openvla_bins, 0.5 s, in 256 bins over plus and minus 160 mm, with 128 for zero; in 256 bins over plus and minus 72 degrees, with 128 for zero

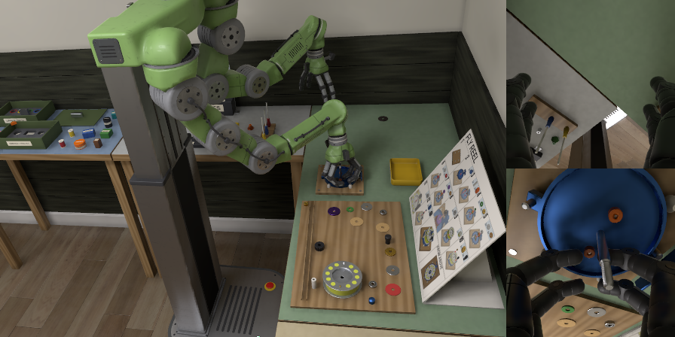R 307 49 1630, 19 89 41, 92 -30 24, 13, tips 18 -15 131, 18 15 130, -18 15 130, -18 -15 131. L 245 -293 1846, 12 81 58, 54 44 -72, 126, tips 18 74 147, 18 -74 147, -18 -74 147, -18 74 147. Base. Camera 1041, -12 -81 -58

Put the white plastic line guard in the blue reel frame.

107 149 80 129 111 117 45 128 124 128 128 132 128 128 131 128 128 124 128 128 128 128 128 128 128 255 128 128 128 128 128 128 128 128 128 128 128 128 128 128 128
